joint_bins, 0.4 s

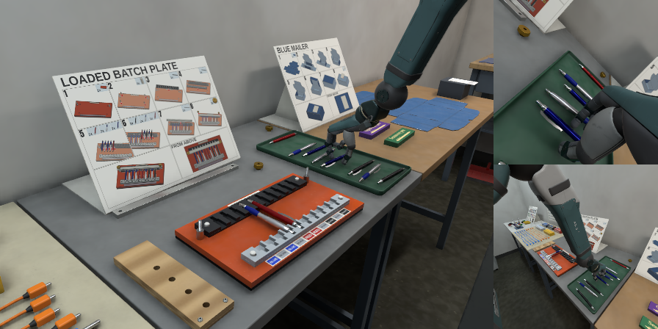R joints 99 50 112 -19 -4, -17 -538 19, -5 0 -100, -10 -99 0, 15, tips 15 26 124, 15 68 126, 7 43 74. Torso joints 727. Base. Camera 930 -78 460, -69 -58 -42, -66 75 5

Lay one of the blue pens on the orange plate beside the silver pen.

128 128 128 128 128 13 128 133 128 129 121 128 128 128 128 128 128 128 128
